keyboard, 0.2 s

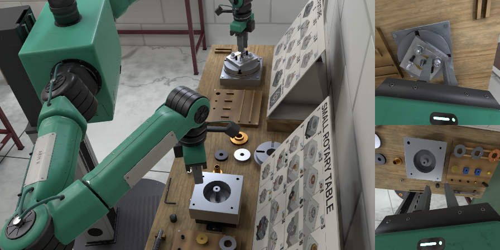R -59 702 601, 0 100 0, 7 0 -100, 30. L 123 797 1310, 0 100 -1, 55 1 84, 24. Base. Camera 906, -8 67 74, 99 12 0

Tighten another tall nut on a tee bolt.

L> r5 q2 z3
